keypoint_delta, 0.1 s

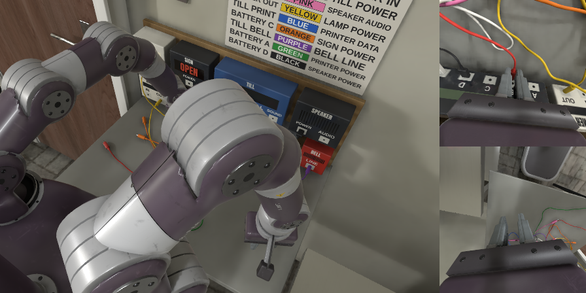R 134 688 291, 0 99 13, -100 -1 6, 24. L -52 835 781, 18 93 33, -88 0 47, 11. Base. Camera 896, 5 78 63, 100 -6 0

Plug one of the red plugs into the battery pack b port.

R500500500 L500500500509500496490500506 B500500500
